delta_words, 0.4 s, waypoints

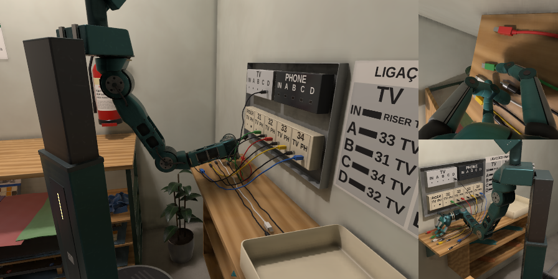R 102 455 1182, 5 72 69, -7 70 -72, 37, tips 0 29 106, 22 13 152, -22 13 152. Base. Camera 493, 0 30 95, 100 -1 0

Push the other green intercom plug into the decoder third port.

R right 1 away 10 open 1t500500499i500500500m499500500 B500500500
